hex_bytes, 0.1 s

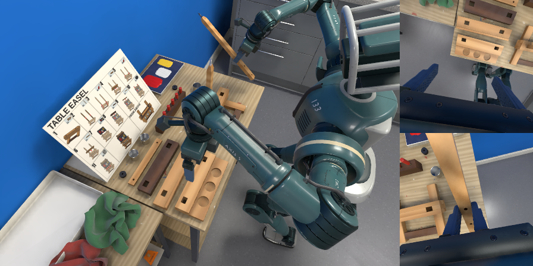R 176 753 928, -35 93 14, 39 0 92, 22. L 8 603 341, 0 100 0, 39 0 92, 110. Base. Camera 921, 1 82 57, 100 -1 0

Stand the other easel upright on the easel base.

82979B7C87F68DE804FFF800800800800800800000800800800
